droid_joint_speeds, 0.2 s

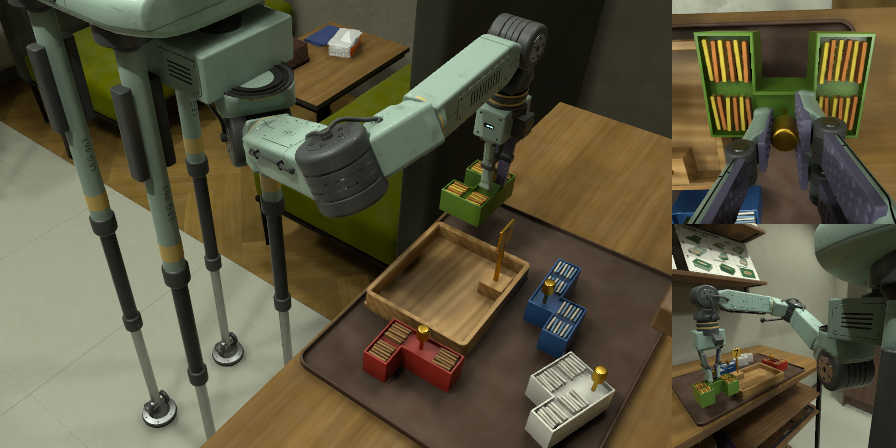R joints 32 111 -73 115 -64 96 -91, 573 207 980, 0 0 -100, 3 100 0, 15. Torso joints 618. Base. Camera 933 -673 1653, -47 59 -65, 78 62 0

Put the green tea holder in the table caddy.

[0.20, 0.05, 0.06, 0.06, 0.08, -0.01, 0.31, 1.00, 0.000, 0.000, 0.000, 0.00]
